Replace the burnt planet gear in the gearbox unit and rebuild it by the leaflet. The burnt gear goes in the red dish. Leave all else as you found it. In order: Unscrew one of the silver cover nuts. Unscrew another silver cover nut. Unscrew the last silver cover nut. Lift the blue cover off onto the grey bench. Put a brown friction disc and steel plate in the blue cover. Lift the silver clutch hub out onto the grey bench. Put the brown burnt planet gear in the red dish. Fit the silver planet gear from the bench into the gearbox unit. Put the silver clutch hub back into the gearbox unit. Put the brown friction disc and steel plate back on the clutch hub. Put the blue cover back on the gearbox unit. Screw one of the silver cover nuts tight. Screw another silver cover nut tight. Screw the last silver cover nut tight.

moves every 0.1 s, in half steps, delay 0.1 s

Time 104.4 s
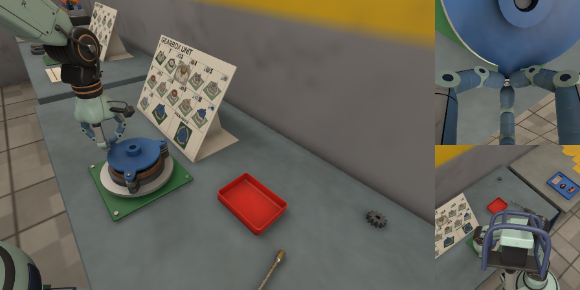C539 R430596366500600500426500433010t500486632i511506633m489506633e408480301

R500500500500612500500t500499500i502501500
R500500502500614500500
R500500502500614500500
R500500500500616500500i499500500
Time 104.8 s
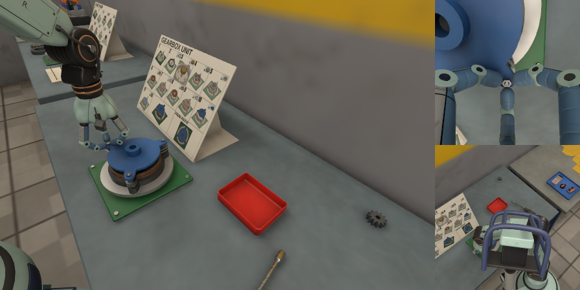C539 R430596366500600500401500511015t500485633i514507633m486508633e408480302

R500498498500614500500
R500498498500614500500
R500500500500616500500m500500499
R500502502500616500500
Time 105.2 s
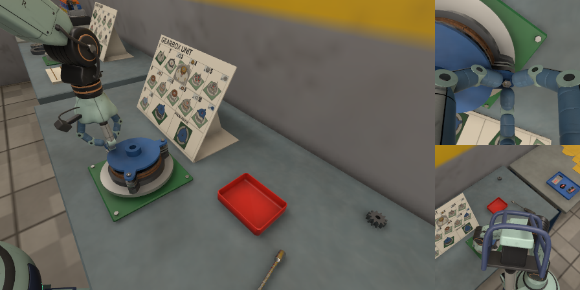C539 R430596366500600500435500576015t500485633i513507633m486508633e408480301

R500502500500614500500
R500500500500616500500
R500498500500616500500
R500500500502612500500
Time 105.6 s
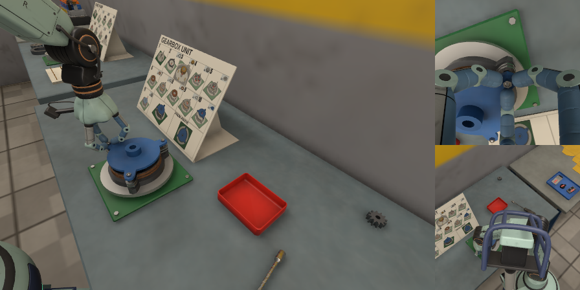C539 R430596366500600500527500596015t500485633i513507633m487508632e408480302

R502500498502612500500
R500500498500614500500
R500500500500616500500
R500500502500614500500
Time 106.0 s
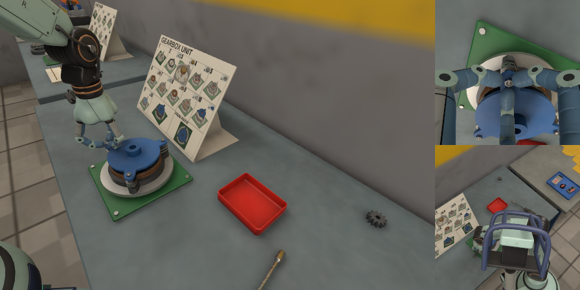C539 R430596365501600500590500543015t500485633i513507633m487508632e408480301

R500500502500614500500
R500500500500614500500
R500500500500616500500
R500500500500614500500
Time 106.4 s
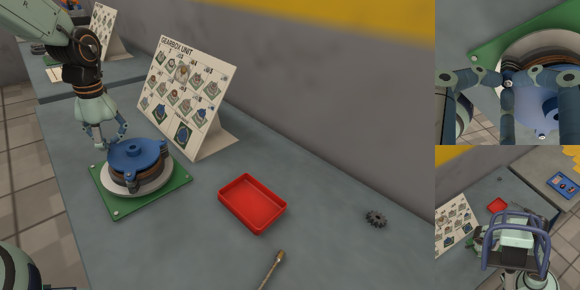C539 R430596366500600499591500460015t500485633i513507633m487508632e408480302

R498500500500608500500
R498500500500566500500
hold
R500500500500504500500
